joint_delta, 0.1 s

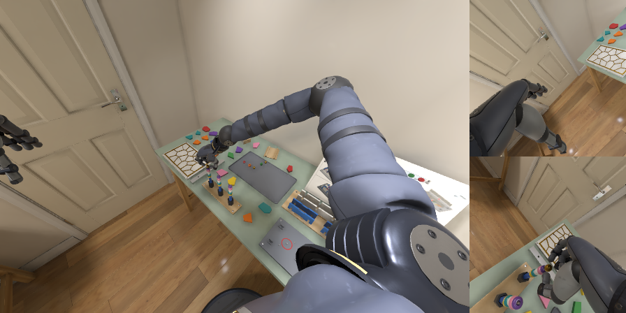R joints 106 41 -134 95 82 -21 26, 593 -183 148, 0 -1 -100, 81 58 -1, 12, tips 17 28 106, 17 66 108, 7 44 74, -10 41 66, -22 39 59. L joints 77 37 -35 106 55 -115 42, 549 217 439, 0 0 -100, -100 0 0, 96, tips 15 12 123, 21 -106 124, 4 -106 125, -13 -107 122, -28 -104 102. Torso joints 752. Base. Head -31 44. Camera 121 -41 669, 62 -37 -69, -51 -86 0

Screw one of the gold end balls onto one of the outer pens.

R426535608458676449181499t500500500i500500500m500499500r500500500l500500500 L498501500502499501501500 T502 B500500500 E501500
